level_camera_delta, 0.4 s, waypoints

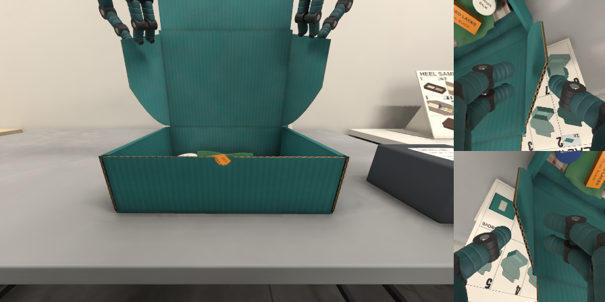R 164 -122 333, -17 94 29, -84 2 -55, 30, tips 0 -26 145, 12 21 146, -12 21 146. L -169 -112 333, 17 94 28, -85 -1 53, 32, tips 0 27 145, 12 -22 146, -12 -22 147. Base. Head 0 19. Camera 150, 0 33 95, 100 0 0

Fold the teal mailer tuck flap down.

R506445496499474480501t500501500i500501500m500502500 L488479485496533508567t500532500i500463500m500464500 B500500500 E501500
